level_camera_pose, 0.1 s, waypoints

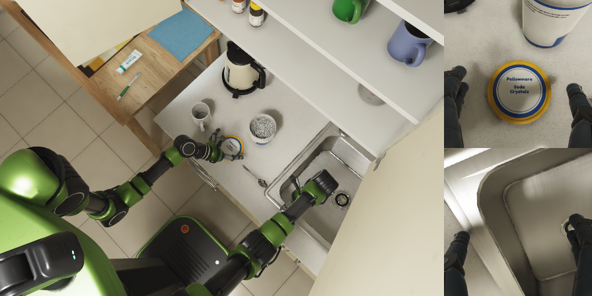R 218 1455 220, 2 100 9, 86 -6 51, 126, tips 0 -75 146, 12 74 147, -12 74 147. L -61 1427 443, 47 74 48, 67 6 -74, 126, tips 0 75 145, 12 -74 147, -12 -74 147. Camera 1489, -6 96 29, 100 6 0
R555864305502600509586494551126t500500500i500500500m500500500 L485857361547574548567506426126t500500500i500500500m500500500

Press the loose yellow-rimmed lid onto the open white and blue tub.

L486864361547574548566507425126
